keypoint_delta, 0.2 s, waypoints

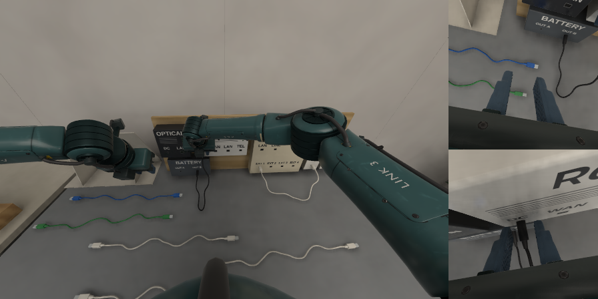R -91 387 498, -3 83 55, 100 0 5, 30. L -241 324 330, -3 85 52, 100 0 5, 30. Base. Camera 1335, 0 60 80, 100 0 0

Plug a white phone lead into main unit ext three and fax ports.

R500493497500502498500502498 L498502500500500500500500500 B500501500
